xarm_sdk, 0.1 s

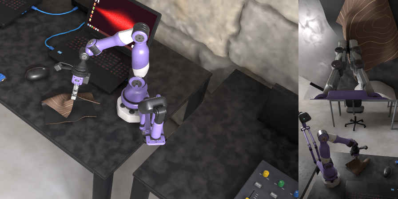R 260 0 842, 19 17 -97, -25 -94 -22, 3. Camera 287 1290 2234, -18 -66 -73, -98 13 12
arm.set_servo_cartesian([259.7, -0.5, 842.0, -167.4, -7.8, -16.4])
arm.set_gripper_position(31)

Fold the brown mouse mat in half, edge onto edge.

arm.set_servo_cartesian([248.3, -6.8, 827.0, -168.8, -6.1, -17.7])
arm.set_gripper_position(0)
